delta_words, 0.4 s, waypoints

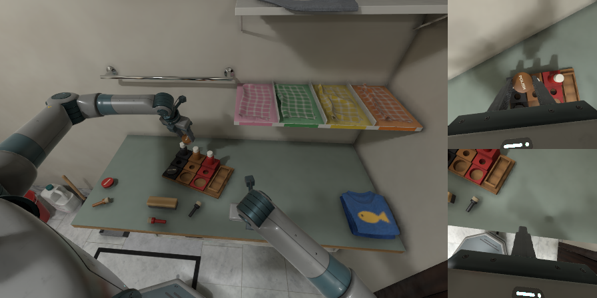R 71 686 343, 3 93 37, 99 0 -10, 0. L -197 660 751, 15 93 33, 90 0 -43, 54. Base. Camera 834, -2 71 71, 100 3 0

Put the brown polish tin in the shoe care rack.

R right 0 L left 7 down 13 near 77 tipnear 1 tipleft 1 close 10 B500500500
